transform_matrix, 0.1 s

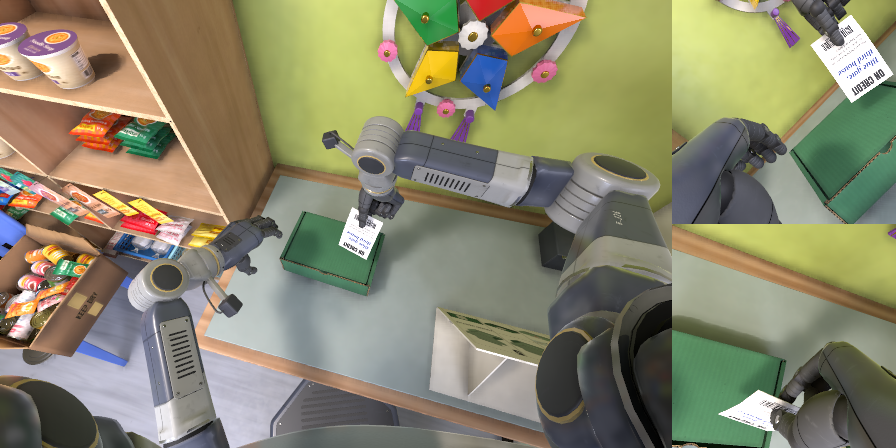R 451 -105 1060, -31 30 -90, 64 -64 -43, 0, tips 15 43 122, 17 51 123, 7 45 63, -10 43 56, -22 42 51. L 419 119 1023, 26 -21 -94, -73 60 -34, 78, tips 15 0 124, 21 -94 125, 4 -93 125, -13 -94 122, -28 -95 107. Base. Head -6 57. Camera 103 -8 1607, 54 -5 -84, -10 -99 0
right matrix: 0.706 0.639 -0.306 0.451 0.708 -0.641 0.297 -0.105 -0.007 -0.426 -0.905 1.060; gripper: 0.000; thumb: 0.015 0.043 0.122; index: 0.017 0.051 0.123; middle: 0.007 0.045 0.063; ring: -0.010 0.043 0.056; little: -0.022 0.042 0.051
left matrix: -0.634 -0.728 0.261 0.419 -0.773 0.597 -0.214 0.119 0.000 -0.337 -0.941 1.023; gripper: 0.078; thumb: 0.015 0.000 0.124; index: 0.021 -0.094 0.125; middle: 0.004 -0.093 0.125; ring: -0.013 -0.094 0.122; little: -0.028 -0.095 0.107
base: 0.000 0.000 0.000
head: -0.100 0.999

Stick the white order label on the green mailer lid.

right matrix: 0.521 0.774 -0.360 0.455 0.853 -0.470 0.225 -0.057 0.005 -0.425 -0.905 1.056; thumb: 0.020 0.068 0.110; index: 0.022 0.027 0.109; middle: 0.007 0.045 0.062
left matrix: -0.635 -0.728 0.261 0.419 -0.773 0.597 -0.215 0.119 0.001 -0.338 -0.941 1.023
